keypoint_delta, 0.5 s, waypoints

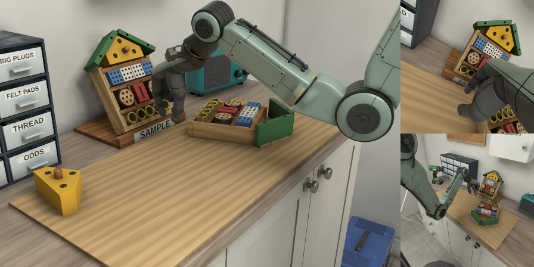R -75 361 951, -3 100 0, -64 -2 77, 15, tips 19 32 148, 21 80 150, 8 52 89, -14 48 79. Base. Camera 469, 0 40 92, 100 0 0

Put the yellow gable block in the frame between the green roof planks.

R370500357514499503496500498t500499500i500501500m499500500r500501500 B500500500
